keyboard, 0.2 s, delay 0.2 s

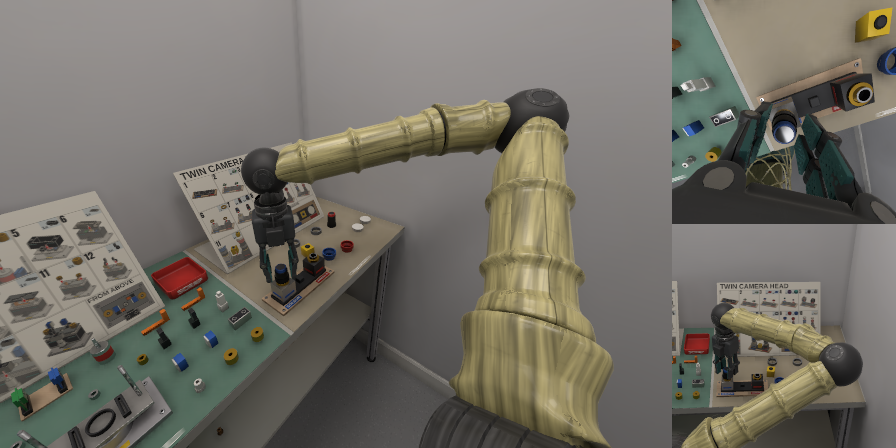R -129 392 461, 1 100 0, 96 -1 26, 42. Base. Head -41 31. Camera 492, 0 51 86, 100 0 0

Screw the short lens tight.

> f1 q23
